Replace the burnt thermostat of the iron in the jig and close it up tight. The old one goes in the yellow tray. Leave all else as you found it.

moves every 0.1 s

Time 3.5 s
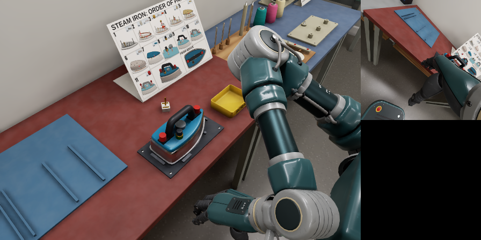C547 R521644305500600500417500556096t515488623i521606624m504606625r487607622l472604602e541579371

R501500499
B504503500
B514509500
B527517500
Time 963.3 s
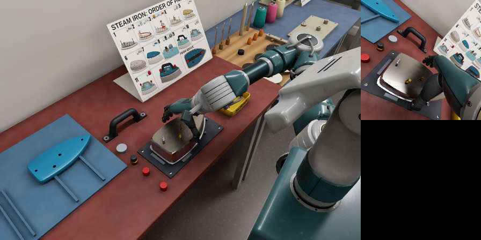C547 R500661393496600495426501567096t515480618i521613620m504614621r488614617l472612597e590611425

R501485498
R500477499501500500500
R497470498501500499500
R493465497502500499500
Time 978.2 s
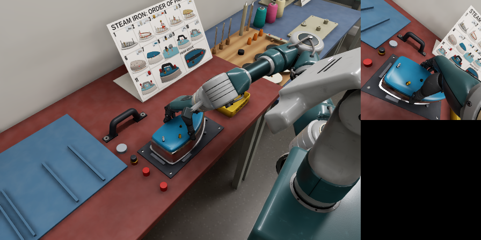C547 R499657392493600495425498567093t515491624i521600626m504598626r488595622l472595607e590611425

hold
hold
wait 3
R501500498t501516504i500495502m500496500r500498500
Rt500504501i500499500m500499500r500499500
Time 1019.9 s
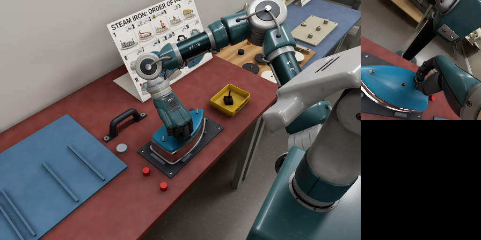C547 R500653382501600500565500424015t514530624i524561625m506559625r490543556l478542551e555582415

R501499498t503513496i499496499
hold
hold
Rt502507499i500497500m500499500
Rt500501500i500499500m500499500
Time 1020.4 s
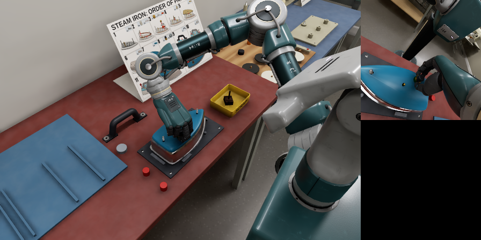C547 R500653382501600500565500424016t515530624i524561625m506560625r490543556l478542551e555582415

Rt500499500i500501500m500501500
Rt500499500i500502500m500502500
R500500499t500499500i500503500m500503500
Rt500498500i500503500m500503500
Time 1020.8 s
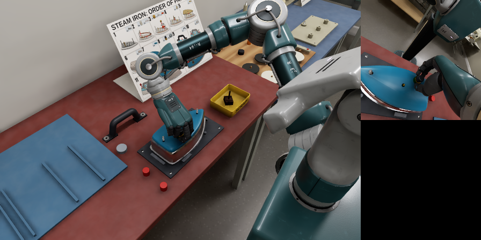C547 R500653381501600500566500425020t514527625i524563625m506562625r490543556l478542551e555582415

Rt500495500i500505500m500507500r500498502l500499501
Rt501497500i500505500r500499504l501498505
Rr500499503l500499504
Rr500499506l500499503
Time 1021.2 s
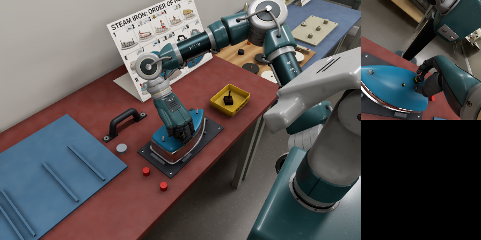C547 R500653381501600500566500425030t515524625i524569625m506568625r490541560l478540555e555582415

Rt500501500l500500502
Rm500501500r500499505
R501500498500496500500r500500502l500500502
R501499498500489500500r500500502
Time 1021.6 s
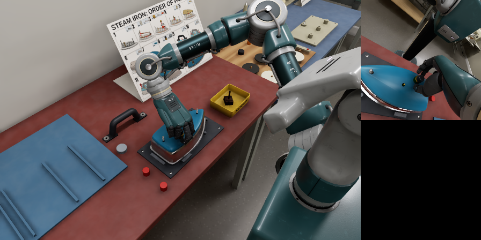C547 R500653381501600500567500426030t515524625i524569625m506569625r490540565l478540557e555582415

R501499498500483500500l500500502
R500499499500481500500
R500500499500480500500l501500501
R501500499500480500500l501499501
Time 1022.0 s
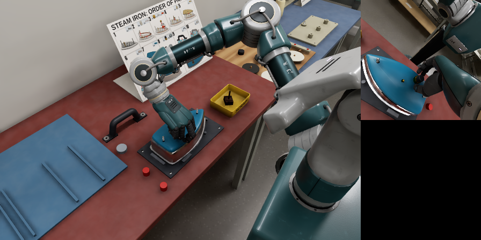C547 R500653381500600500585500447030t515524625i524569625m506569625r490540566l478540559e550583413

R501499499500481500500
R501499499501481500500e491497495
R500500499501481500500
R500500498500481500500
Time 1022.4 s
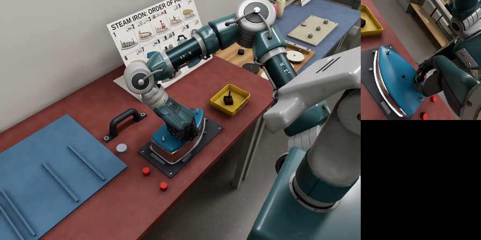C547 R500653382500600500596500474030t515524625i524569625m506569625r490540566l479539560e546582411

R501500498500481500500
R501499499500481500500
R500500499500481500500
R500500499501481500500e495497496
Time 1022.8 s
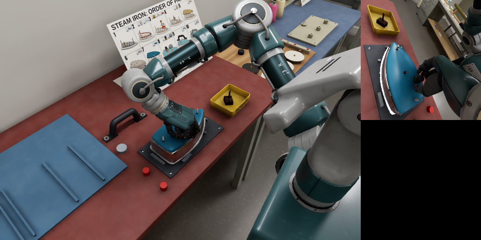C547 R500653382500600500600500502030t515524625i524569625m506569625r490540566l479539560e544582410

R500500498501481500500
R501499498500481500500
R501499499500481500500
R500500499500481500500e499491494
